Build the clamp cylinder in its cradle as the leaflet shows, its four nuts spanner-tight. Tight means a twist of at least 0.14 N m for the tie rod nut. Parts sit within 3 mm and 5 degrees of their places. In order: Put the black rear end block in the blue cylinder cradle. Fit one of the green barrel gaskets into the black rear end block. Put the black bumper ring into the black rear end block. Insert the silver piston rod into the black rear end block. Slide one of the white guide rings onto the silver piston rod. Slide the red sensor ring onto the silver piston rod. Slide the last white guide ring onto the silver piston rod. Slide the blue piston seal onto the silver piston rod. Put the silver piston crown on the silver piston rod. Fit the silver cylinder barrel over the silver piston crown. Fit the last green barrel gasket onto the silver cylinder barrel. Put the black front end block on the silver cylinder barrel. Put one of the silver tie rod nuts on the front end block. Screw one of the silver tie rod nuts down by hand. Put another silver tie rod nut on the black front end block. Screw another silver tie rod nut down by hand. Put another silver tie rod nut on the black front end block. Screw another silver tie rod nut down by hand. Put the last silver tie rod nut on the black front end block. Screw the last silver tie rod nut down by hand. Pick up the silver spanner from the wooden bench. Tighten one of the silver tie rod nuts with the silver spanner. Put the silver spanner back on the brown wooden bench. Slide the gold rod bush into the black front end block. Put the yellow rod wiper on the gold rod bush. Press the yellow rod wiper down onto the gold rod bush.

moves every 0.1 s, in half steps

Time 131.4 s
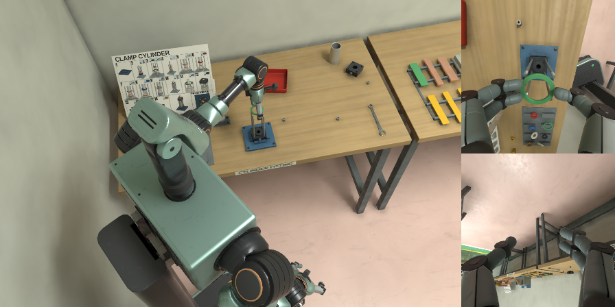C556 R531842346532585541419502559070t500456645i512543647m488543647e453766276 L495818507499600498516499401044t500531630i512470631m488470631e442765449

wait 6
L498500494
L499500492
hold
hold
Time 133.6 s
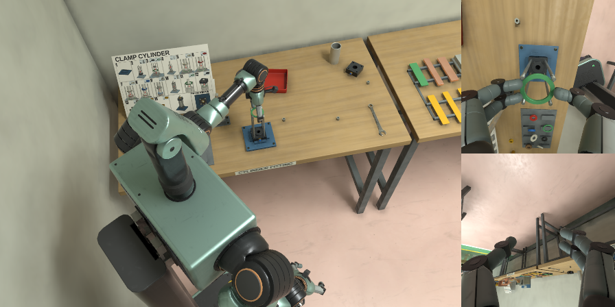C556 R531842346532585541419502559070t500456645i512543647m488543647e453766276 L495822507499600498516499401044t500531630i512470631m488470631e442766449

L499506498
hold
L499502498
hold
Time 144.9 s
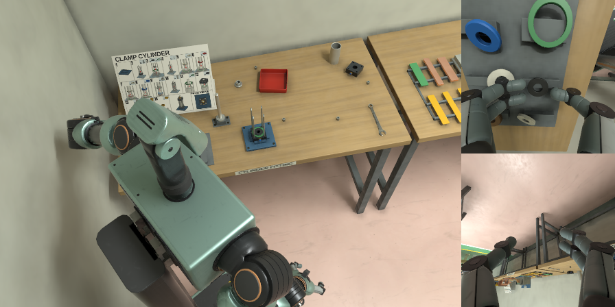C556 R531842346532585541419502559070t500456645i512543647m488543647e453767276 L397860478499600498516498401034t500526630i512475631m488475631e360747436

L501510497
L503506497
hold
hold
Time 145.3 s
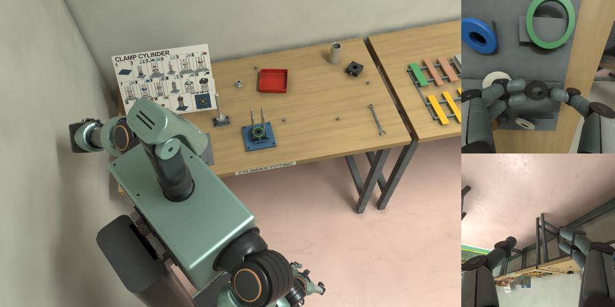C556 R531842346532585541419502559070t500456645i512543647m488543647e453767276 L397862478499600498516498401034t500526630i512475631m488475631e361749434

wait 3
Lt500495500i500505500m500505500
hold
Li500505500m500505500
Lt500497500i500505500m500505500
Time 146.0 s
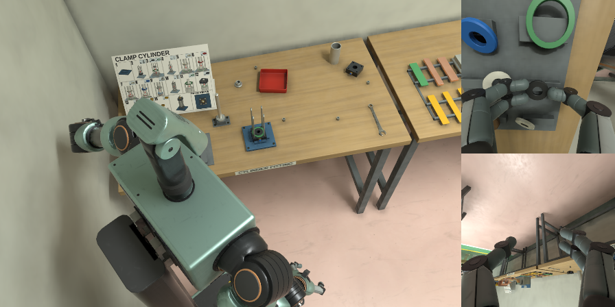C556 R531842346532585541419502559070t500456645i512543647m488543647e453767276 L397862478499600498516498401026t500522630i512480631m488479631e361749434

Lt500502500i500505500m500501500
Lt500501499i500501499m500502499
Lt500499498i500501498m500502498
Lt500499499m500501499
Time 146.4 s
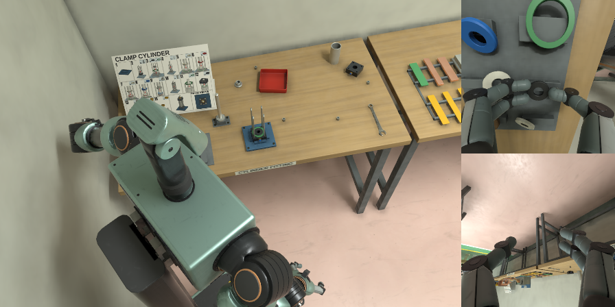C556 R531842346532585541419502559070t500456645i512543647m488543647e453767276 L397862478499600498516498401026t500523629i512481630m488480631e361749434

Lt500497499i500501499m500503499
Lt500498500i500502500
hold
hold
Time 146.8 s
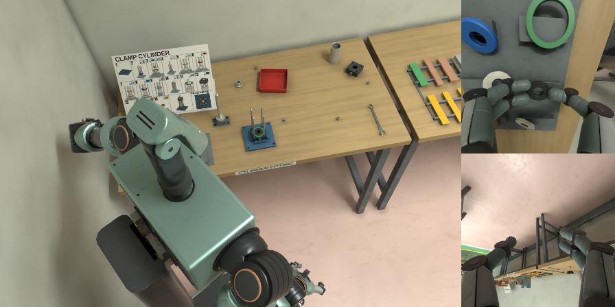C556 R531842346532585541419502559070t500456645i512543647m488543647e453767276 L397862478499600498516498401025t500523629i512482630m488480631e361749434

hold
Lt500497499
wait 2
L500492500
L500484500
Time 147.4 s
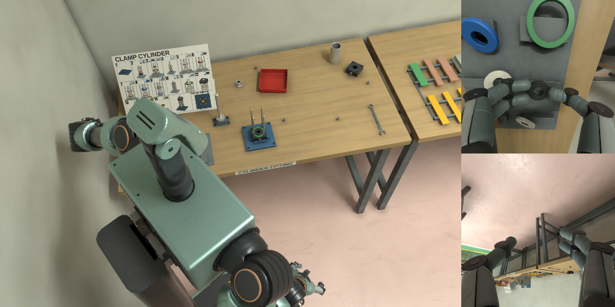C556 R531842346532585541419502559070t500456645i512543647m488543647e453767276 L397861478499600498516498401025t500523630i512482630m488480631e361748435

L503474501
L505468502
L514466504
L525462506
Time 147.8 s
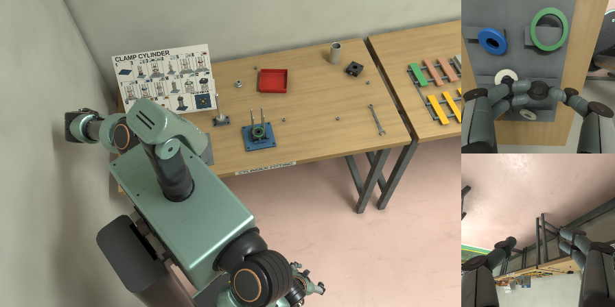C556 R531842346532585541419502559070t500456645i512543647m488543647e453767276 L399855479499600498516498401025t500523630i512482630m488480631e359742439

L537460510
L544458512
L549454513
L549450513
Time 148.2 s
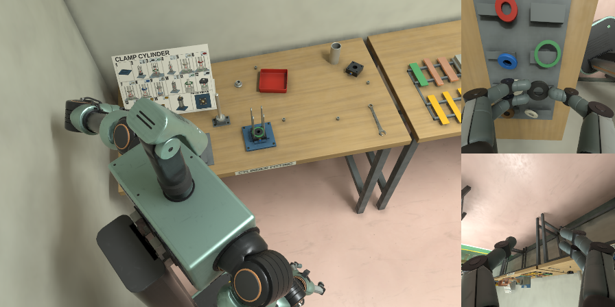C556 R531842346532585541419502559070t500456645i512543647m488543647e453767276 L408846481499600498516498401025t500523630i512482630m488480631e360736445

L549452513
L551450512
L548450511
L548450511
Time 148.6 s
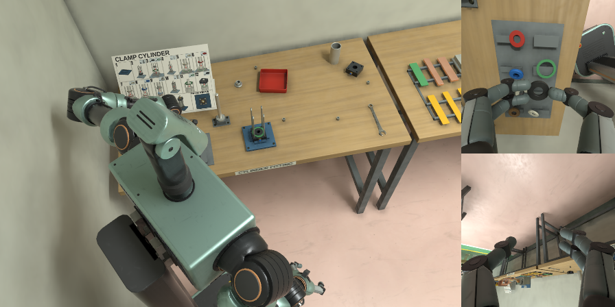C556 R531842346532585541419502559070t500456645i512543647m488543647e453767276 L418836484499600498516498401025t500523630i512482630m488480631e363731452

L548450511
L548452511
L550452510
L550452510
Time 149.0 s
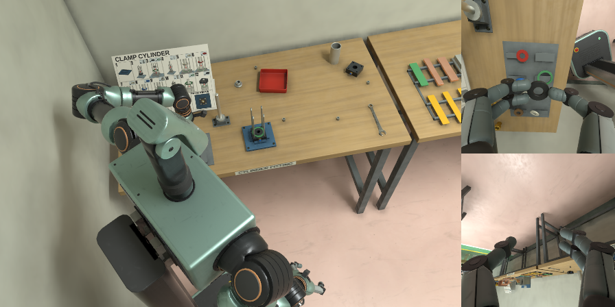C556 R531842346532585541419502559070t500456645i512543647m488543647e453767276 L428826487499600498516498401025t500523630i512482630m488480631e366731455

L549450513
L549452513
L553454511
L555458512
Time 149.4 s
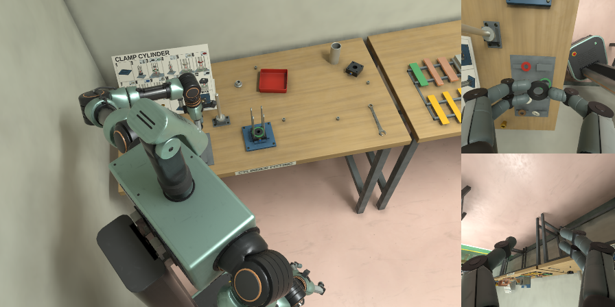C556 R531842346532585541419502559070t500456645i512543647m488543647e453767276 L439816490499600498516498401025t500523630i512482630m488480631e370738455

L558464514502500499500
L561470517
L564474518
L565480517
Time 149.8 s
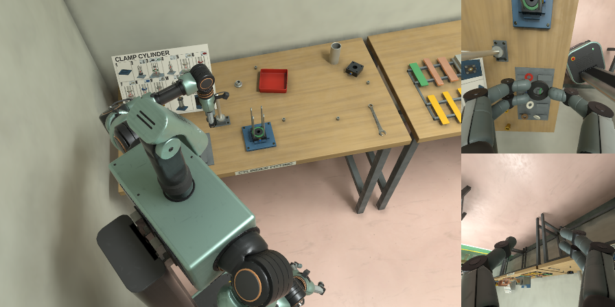C556 R531842346532585541419502559070t500456645i512543647m488543647e453767276 L450811493500600498516498401025t500523630i512482630m488480631e383754452

L565484517
L564488518
L562494521
L566498519
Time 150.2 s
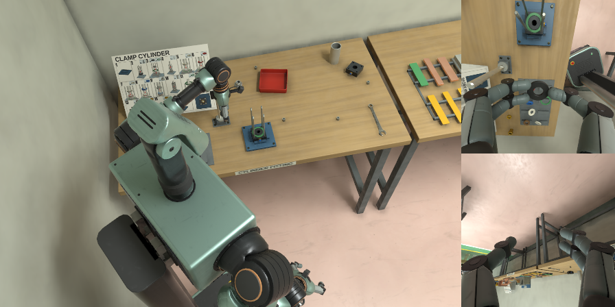C556 R531842346532585541419502559070t500456645i512543647m488543647e453767276 L465809498499600498516498401025t500523630i512482630m488480631e402766451

L568500519
L567500517
L565500517
L565500517
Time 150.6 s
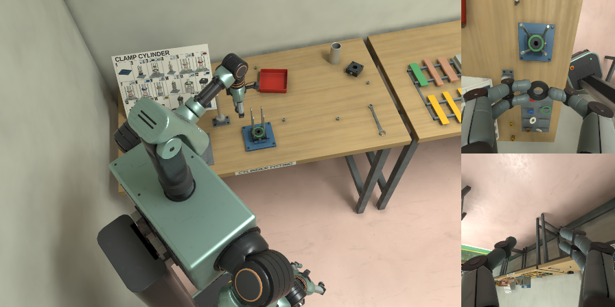C556 R531842346532585541419502559070t500456645i512543647m488543647e453767276 L479809502499600498516498401025t500523630i512482630m488480631e422769450

L561502517
L557502516i500502499
L552502516m500502500
L548504515
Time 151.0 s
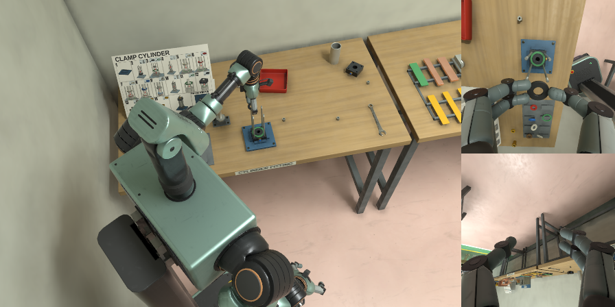C556 R531842346532585541419502559070t500456645i512543647m488543647e453766276 L491810506499600498516498401025t500523630i512482630m488480631e437766450

L533512510
L520520504
L506520500
L499514498
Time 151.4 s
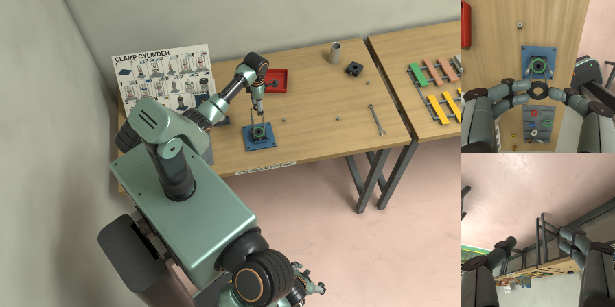C556 R531842346532585541419502559070t500456645i512543647m488543647e453766276 L495814507499600498516498401025t500523630i512482630m488480631e442764450

L497506497
hold
L499498498
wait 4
L497498499
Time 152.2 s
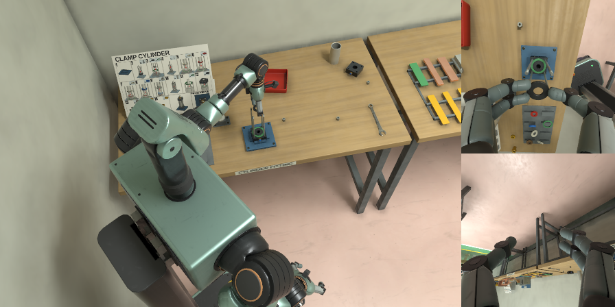C556 R531842346532585541419502559070t500456645i512543647m488543647e453766276 L495815507499600499516499401025t500523630i512482630m488480631e442765450

L496498499
hold
hold
hold
L501498496501500502500
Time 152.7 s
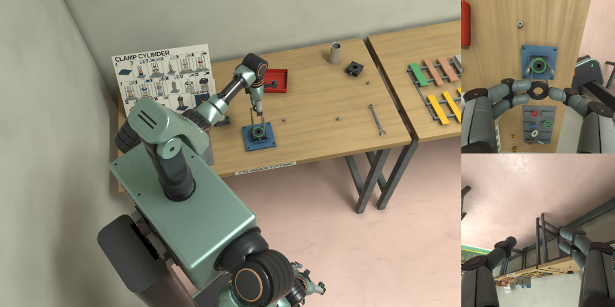C556 R531842346532585541419502559070t500456645i512543647m488543647e453766276 L495815508499600499516499401025t500523630i512482630m488480631e442765450

L500500494
L501502496499500503500
L499504496498500505500
L499504498498500505500
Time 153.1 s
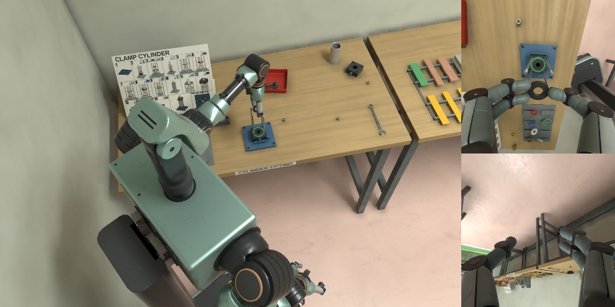C556 R531842346532585541419502559070t500456645i512543647m488543647e453766276 L495816507496600497516498401025t500523630i512482630m488480631e443764450

L499506498499500504500
L499508498499500504500
L499506496499500504500
L499502496499500504500
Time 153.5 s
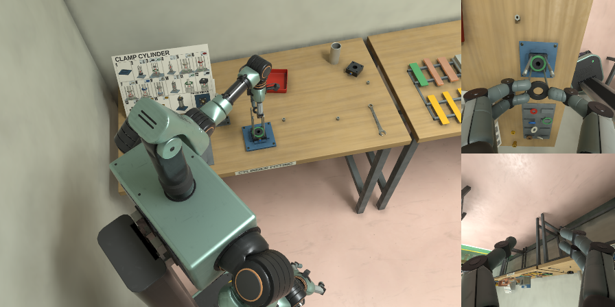C556 R531842346532585541419502559070t500456645i512543647m488543647e453766276 L495818507493600497517498401025t500523630i512482630m488480631e445763450

L499500496
hold
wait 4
L499498498
L499500498
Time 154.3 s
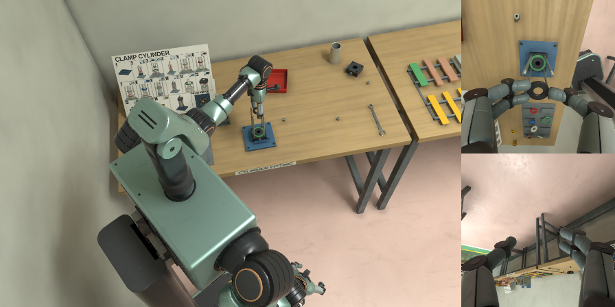C556 R531842346532585541419502559070t500456645i512543647m488543647e453766276 L495818507492600497516498401025t500523630i512482630m488480631e446763450

hold
L499500498
L500500500
Lm500503499
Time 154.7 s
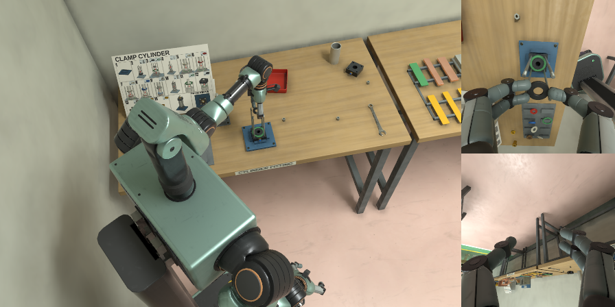C556 R531842346532585541419502559070t500456645i512543647m488543647e453766276 L495819507492600497517498401025t500523630i512482630m488480631e446763450

hold
hold
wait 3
Lt500499499i500501499m500501499
Lt500500499i500501500m500501500
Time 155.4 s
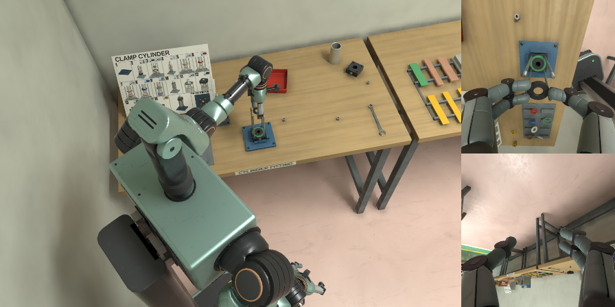C556 R531842346532585541419502559070t500456645i512543647m488543647e453766276 L495819507492600497516498401025t500523630i512482630m488480631e446763450

Lt500502500i500498500m500498500
hold
Li500497500m500497500
Lt500499500
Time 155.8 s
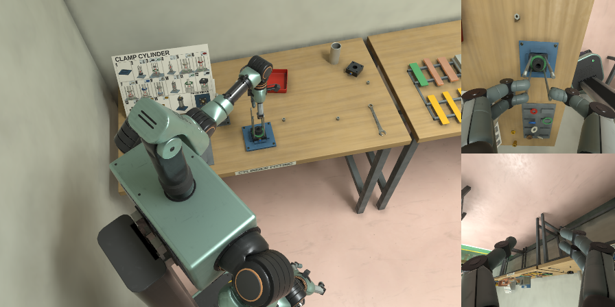C556 R531842346532585541419502559070t500456645i512543647m488543647e453766276 L495819507492600497516498401028t500525630i512480630m488479631e446763450

Li500498500m500500499
Lt500498500
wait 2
L499492498
L497486499
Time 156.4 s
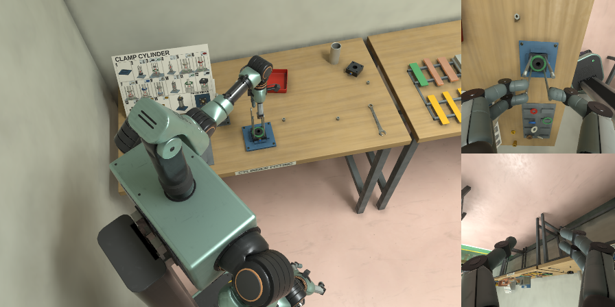C556 R531842346532585541419502559070t500456645i512543647m488543647e453766276 L495819507492600497516498401027t500523630i512479630m488478631e446763450

L497474497
L495468498t500503500i500496500m500497500
L482466504499500498500
L469470513501500496500t500503500m500497500
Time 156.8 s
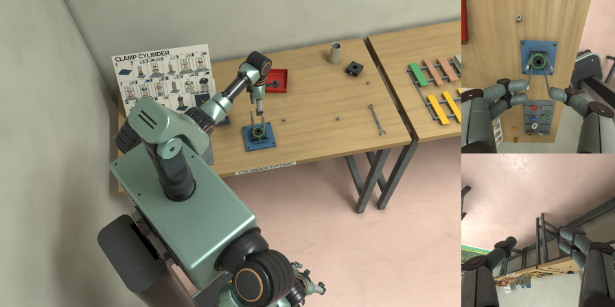C556 R531842346532585541419502559070t500456645i512543647m488543647e453766276 L494813507493600497516498401031t500525630i512476630m488477631e444763451

L457482521502500493500
L450494526501500491500
L444500528500500489500
L446498527502500489500
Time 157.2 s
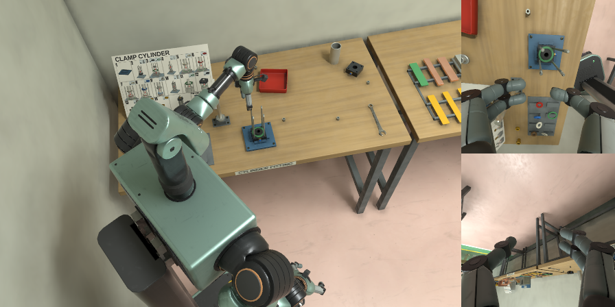C556 R531842346532585541419502559070t500456645i512543647m488543647e453766276 L484811513499600498516498401034t500526630i512475630m488475631e433763454

L448496527503500490500
L446496527501500491500
L446496527501500491500
L448494527502500489500
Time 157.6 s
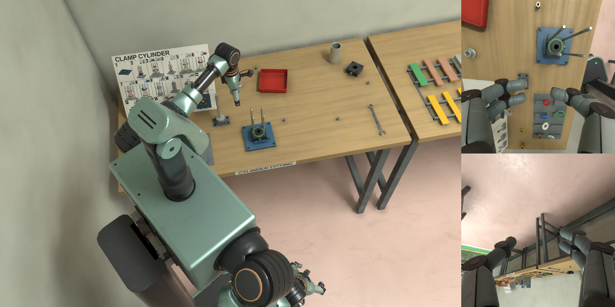C556 R531842346532585541419502559070t500456645i512543647m488543647e453766276 L473811519506600499516498401034t500526630i512475630m488475631e421762458

L448496527502500489500
L449496529503500490500
L447496529501500491500
L447500525501500491500
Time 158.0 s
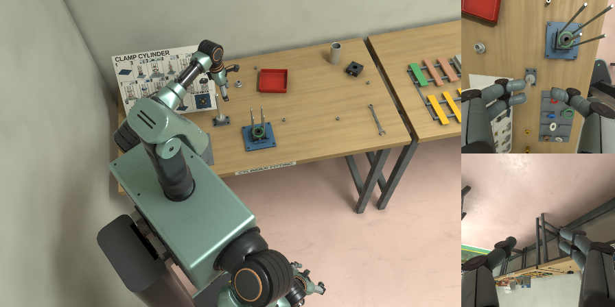C556 R531842346532585541419502559070t500456645i512543647m488543647e454767276 L463811525512599500516498401034t500526630i512475630m488475631e409757461

L452510521503500490500
L456522520503500490500
L470532511
L484538502
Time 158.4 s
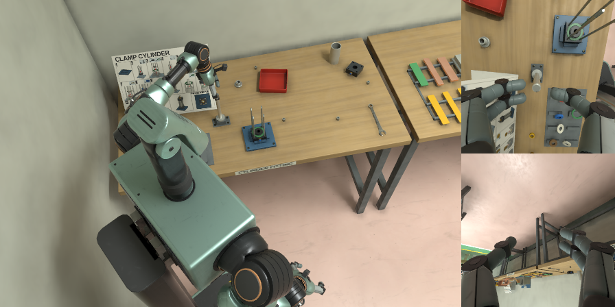C556 R531842346532585541419502559070t500456645i512543647m488543647e454767276 L454814530519598501516498401034t500526630i512475630m488475631e402755461

L497538497
L501534497
L503526497
L503518497
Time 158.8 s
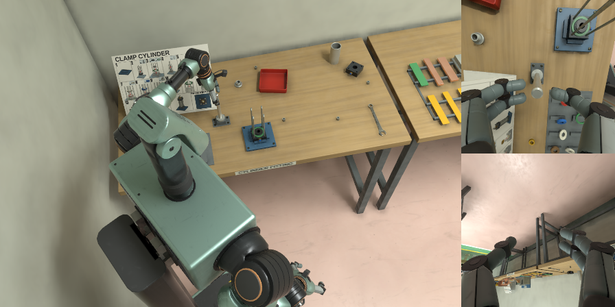C556 R531842346532585541419502559070t500456645i512543647m488543647e453767276 L453823531519598501516498401034t500526630i512475630m488475631e405757460

L501506497
L501500496
hold
hold
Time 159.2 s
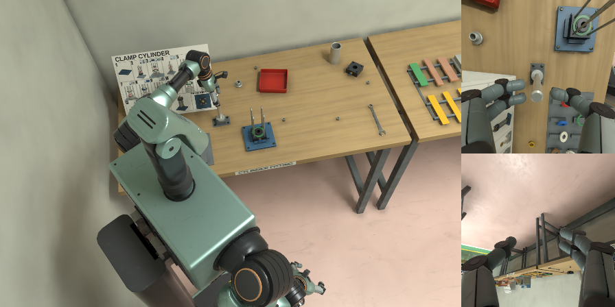C556 R531842346532585541419502559070t500456645i512543647m488543647e453767276 L453824531519598501516498401034t500526630i512475630m488475631e405758460

hold
hold
hold
L501496497
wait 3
Lt500493500i500505500m500505500
hold
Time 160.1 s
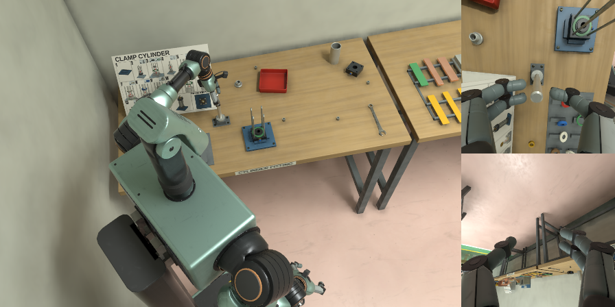C556 R531842346532585541419502559070t500456645i512543647m488543647e453767276 L454824531519598501516498401029t500523630i512477630m488477631e406758460

Lm500505500
Li500505500m500505500
Li500505500m500505500
Lt500499500i500505500m500505500
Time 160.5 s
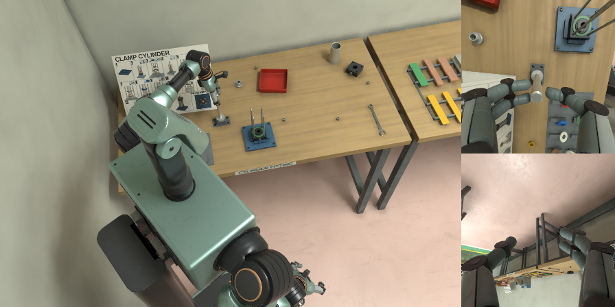C556 R531842346532585541419502559070t500456645i512543647m488543647e453767276 L454824531519598501516498401019t500519630i512482630m488483631e406758460

Lt500498500i500505500m500505500
Lt500497500i500505500m500505500
Lt500496500i500505500m500505500
Lt500496500i500505500m500505500
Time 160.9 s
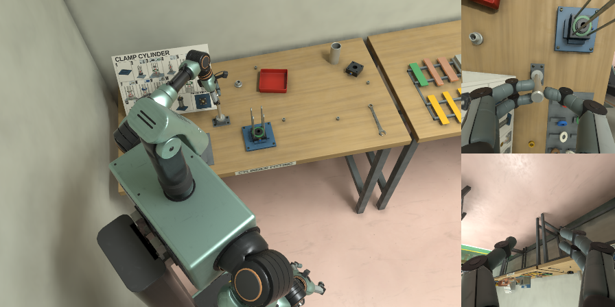C556 R531842346532585541419502559070t500456645i512543647m488543647e453767276 L454824531519598501516498401011t500516630i512488630m488488631e406758460

Lt500496500i500505500m500499500
Lt500501499i500505500
L501498496t500499498i500501499m500502498
Lt500497497i500502498m500505498
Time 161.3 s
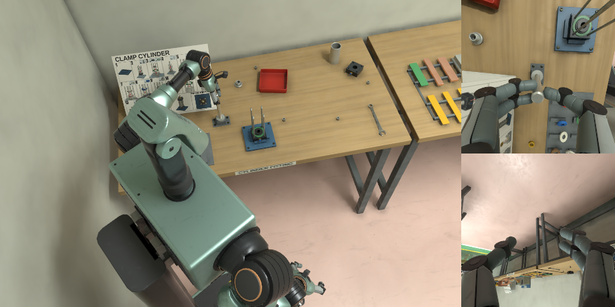C556 R531842346532585541419502559070t500456645i512543647m488543647e453767276 L454824531519598501516498401009t500515629i512491631m488488631e406758460

Li500500498
Li500501499
Lt500496498m500505498
Li500502499m500506498
hold
Lt500493497i500504498m500508497
Lt500490495i500506497m500510495
hold
L501494496t500490494i500506497m500512494
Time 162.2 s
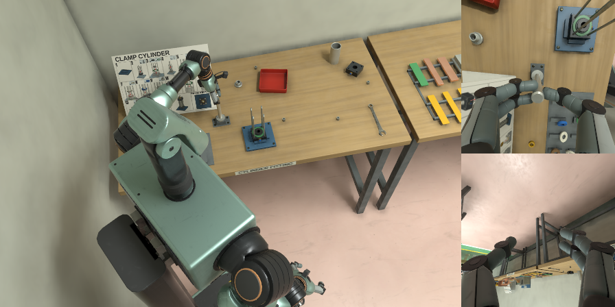C556 R531842346532585541419502559070t500456645i512543647m488543647e453767276 L454824531519598501516498401007t500514629i512492629m488488631e405758460

L501490496i500506497
L501484496
L501478497t500489493i500507496m500513492
L499476496t500488493m500514492
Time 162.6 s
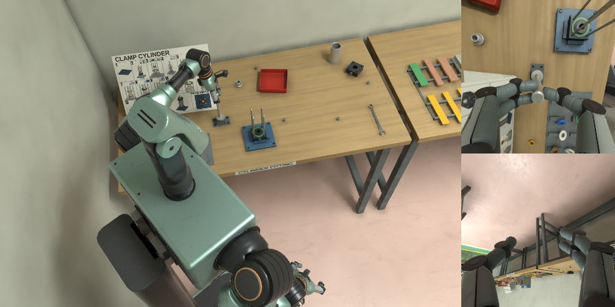C556 R531842346532585541419502559070t500456645i512543647m488543647e454767276 L454822530519598501516498401007t500514629i512492630m488488631e405757460

L499474496
L501468496499500498500
L501468496
L499472496
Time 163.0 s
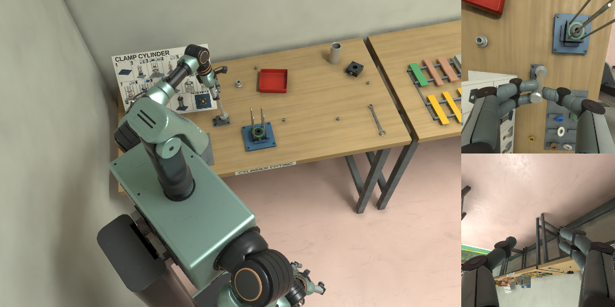C556 R531842346532585541419502559070t500456645i512543647m488543647e454766276 L454817530519598501516498401006t500513629i512492630m488488632e402756461

L497478499
L497480499
L501482497
L501486496
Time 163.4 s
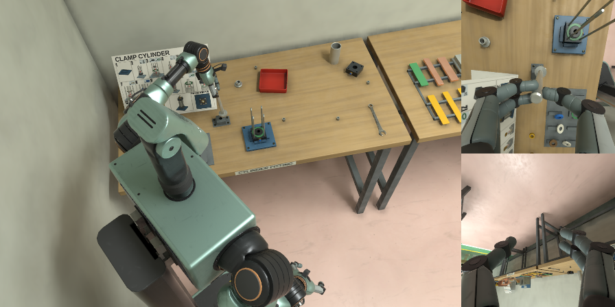C556 R531842346532585541419502559070t500456645i512543647m488543647e453767276 L454814530519598501516498401006t500513629i512492630m488488632e401755461

L501488496
hold
hold
L499496496m500514491
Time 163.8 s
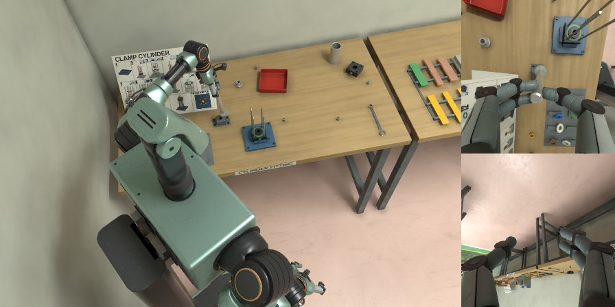C556 R531842346532585541419502559070t500456645i512543647m488543647e454767276 L454813530519598501516498401006t500513629i512492630m488488632e401754462

hold
hold
hold
L499490496
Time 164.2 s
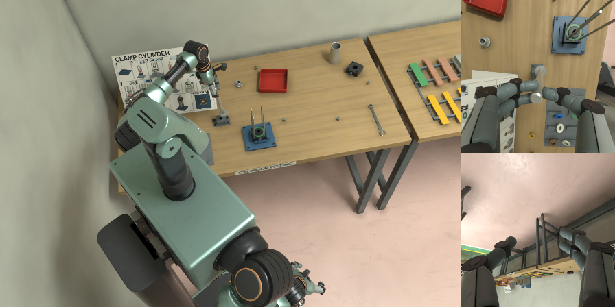C556 R531842346532585541419502559070t500456645i512543647m488543647e454767276 L454813530519598501516498401006t500513629i512492630m488488632e401754461

L499484496
L499478496t500489494i500506497m500515490
L498472494
L501466496
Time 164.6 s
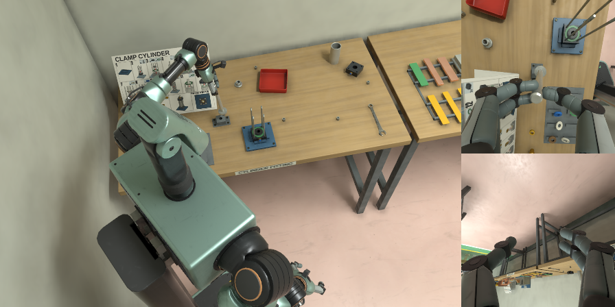C556 R531842346532585541419502559070t500456645i512543647m488543647e454767276 L453810530519598501516498401006t500513629i512492630m488488632e399753462

L502462495
L504454492
L506450487
L513446483503500501500
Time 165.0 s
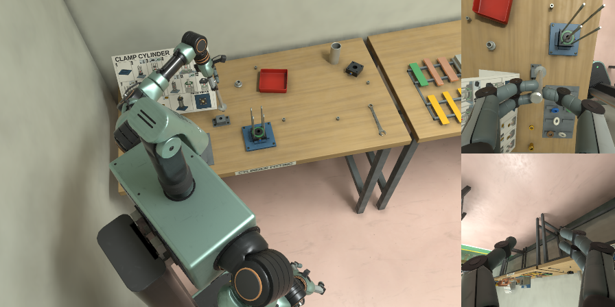C556 R531842346532585541419502559070t500456645i512543647m488543647e454767276 L455800529519598501516498401005t500513629i512492630m488488632e397750463

L519444481504500501500
L521444480504500501500
L522446478504500501500
L524448479t500490494m500515489
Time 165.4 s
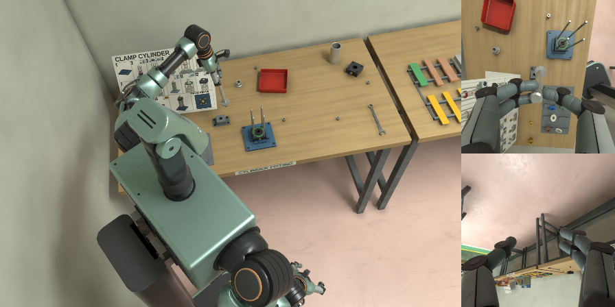C556 R531842346532585541419502559070t500456645i512543647m488543647e454767276 L459790525518598505516502401005t500513629i512492630m488488632e396748464

L526450478504500501500
L527454476
L528458471504500501500
L532460472
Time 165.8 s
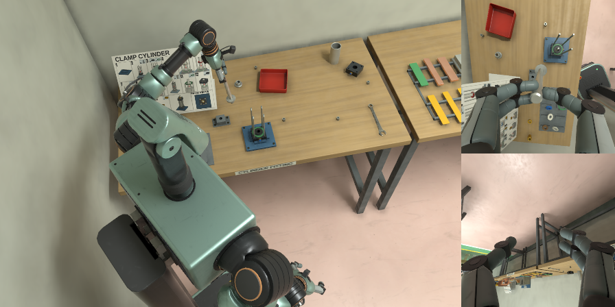C556 R531842346532585541419502559070t500456645i512543647m488543647e454767276 L465781521518598508516505401005t500513629i512493630m488489631e398748465

L537466472502500499500
L544474470502500499500
L546484469
L550490468
